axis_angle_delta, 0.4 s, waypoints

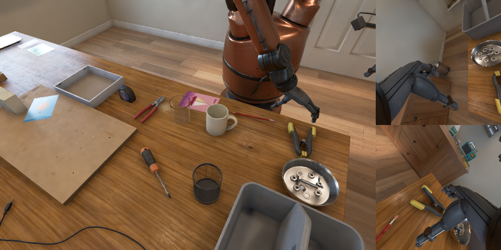R 477 -146 859, -1 0 -100, 65 76 -1, 81, tips 13 -24 95, 18 102 95, 3 106 94, -10 105 92. L 594 -27 1031, 0 0 -100, -100 0 0, 81, tips 13 10 103, 18 -89 104, 3 -89 105, -11 -90 102. Camera 881 -596 1359, -67 14 -73, 25 97 -5

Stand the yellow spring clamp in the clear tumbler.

right position: 2.1 5.6 -2.3; rotation: 0.03 -0.03 1.00 7.9; thumb: 0.0 -0.1 -0.1; index: 0.0 0.1 0.0; middle: 0.0 -0.2 0.2; ring: 0.0 0.0 0.0
left position: 0.0 0.0 0.0
